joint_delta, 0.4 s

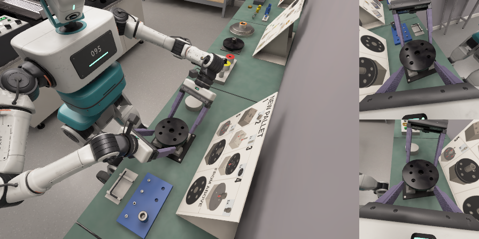R joints 53 54 -48 112 -86 68 -28, 466 -108 77, 17 67 -72, 97 -26 -1, 103. L joints 63 23 -49 79 -84 88 -56, 495 2 78, -18 -67 -72, -97 24 1, 103. Torso joints 315. Base. Camera 710 -409 695, -29 54 -79, 89 46 -1

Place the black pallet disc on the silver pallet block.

R494496500502499487499497 L494497500505504492499497
